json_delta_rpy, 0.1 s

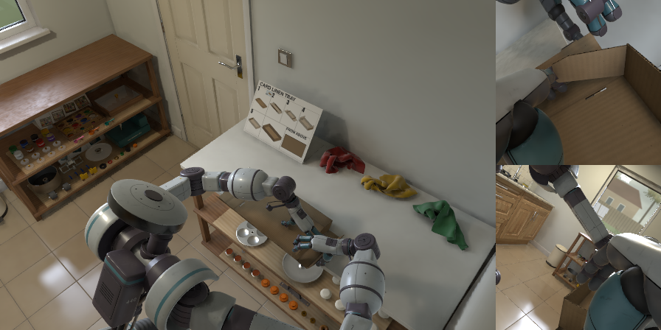R 596 -286 877, -19 46 -87, -32 81 50, 93, tips 22 1 153, 30 114 155, 6 115 155. L 688 -180 797, -1 -2 -100, -3 100 -2, 119, tips 21 45 129, 31 -160 131, 5 -159 131. Base. Camera -144 -809 2293, 47 53 -71, 71 -70 -6

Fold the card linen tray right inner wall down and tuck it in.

{"right": {"position": {"x": 0.3, "y": 2.3, "z": 0.8}, "grip": 0.75}}
